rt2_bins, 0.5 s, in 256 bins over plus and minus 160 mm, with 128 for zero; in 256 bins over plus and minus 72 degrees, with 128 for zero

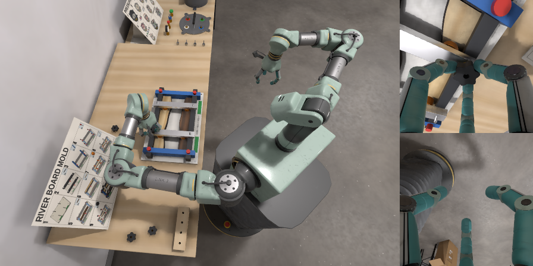R 334 -354 170, 0 0 -100, -29 -96 0, 64, tips 0 -40 147, 35 20 147, -35 20 146. L 516 258 96, 0 0 -100, -20 98 0, 27, tips 0 21 146, 17 -13 145, -21 -9 146. Base. Camera 6 358 1002, 34 -27 -90, -65 -76 -1

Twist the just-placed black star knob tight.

0 128 128 128 128 128 128 140 128 128 128 128 128 128 128 128 128 128 128 128 128 129 130 234 128 128 128 128 129 128 129 127 128 128 128 128
